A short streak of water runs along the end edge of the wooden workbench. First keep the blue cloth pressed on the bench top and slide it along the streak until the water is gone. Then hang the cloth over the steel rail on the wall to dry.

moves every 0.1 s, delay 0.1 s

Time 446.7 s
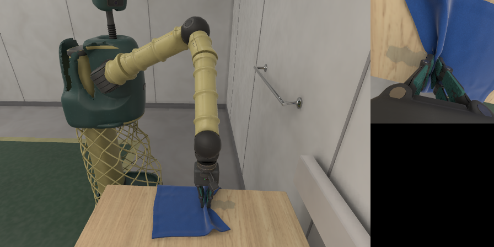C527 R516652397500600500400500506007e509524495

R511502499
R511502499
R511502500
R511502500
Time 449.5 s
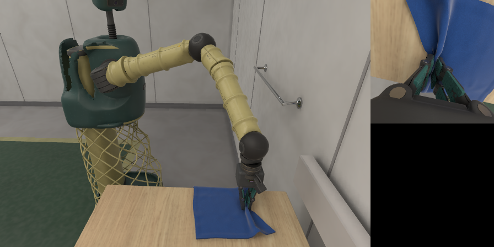C527 R551652395500600500400500506007e516540496

R512503499
R512503499
R511503499
R507503499
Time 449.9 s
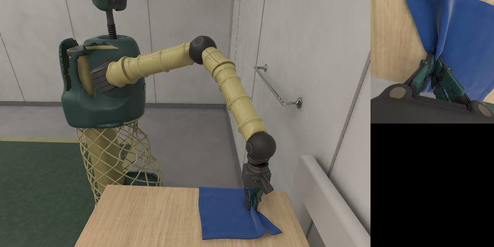C527 R556652394499600500400499506007e517542495

hold
hold
hold
R500501500
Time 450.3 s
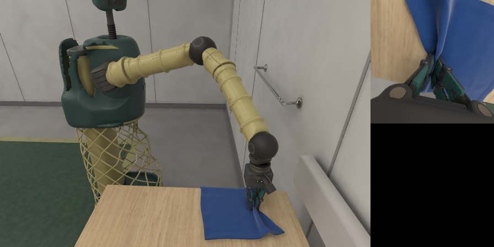C527 R556652394499600500400499506007e517542495

R501497500
R501491499
R500485499
R500478501e498490504
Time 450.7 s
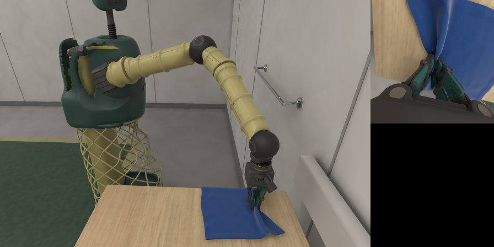C527 R557649394500600500400500506007e516540495

R500473502e498488506
R501470501e497487506
R502468501
R503467501
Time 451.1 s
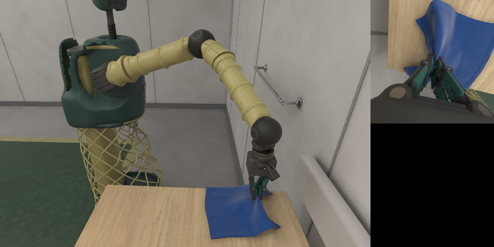C527 R557636394500600500400500506007e515534498

R503467501
R503467500e495487503
R503468499e496489503
R503470500e496490502
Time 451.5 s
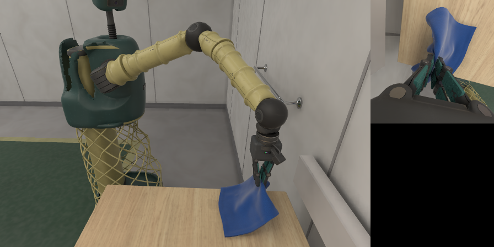C527 R559622394500600500400500506007e513528499

R503472500e496491501
R502477500
R502481501
R502487501
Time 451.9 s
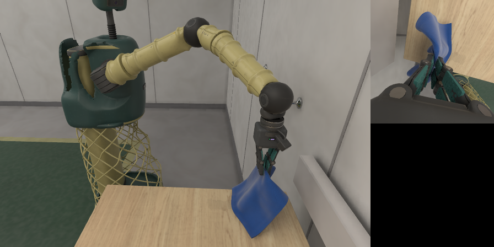C527 R560612394500600500400500506007e511524500

R501492500
hold
hold
hold
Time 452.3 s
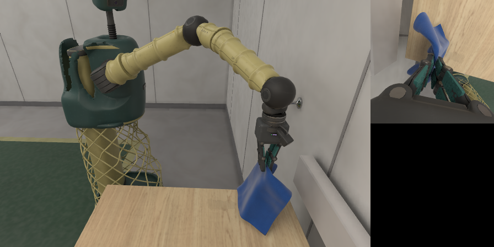C527 R560610394500600500400500506007e510523500

R500499501
hold
hold
hold
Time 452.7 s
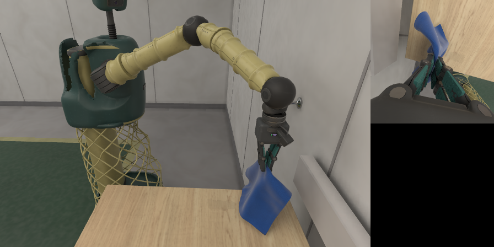C527 R560610394500600500400500506007e510523500

hold
hold
hold
hold
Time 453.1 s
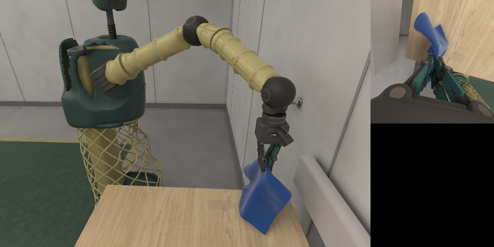C527 R560610394500600500400500506007e510523500

hold
hold
hold
hold
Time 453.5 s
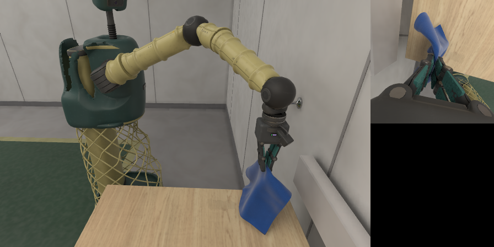C527 R560610394500600500400500506007e510523500

hold
hold
hold
hold
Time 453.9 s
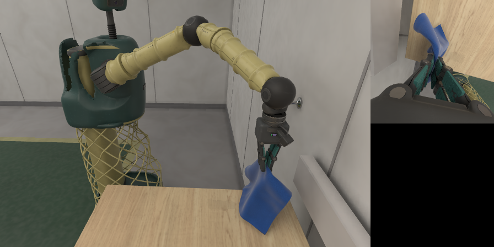C527 R560610394500600500400500506007e510523500

hold
hold
hold
hold
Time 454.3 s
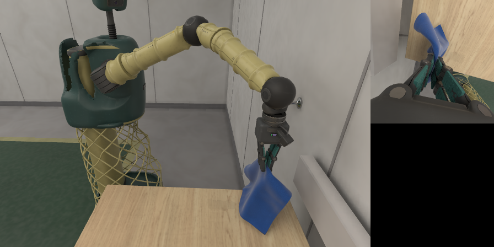C527 R560610394500600500400500506007e510523500

hold
hold
hold
hold
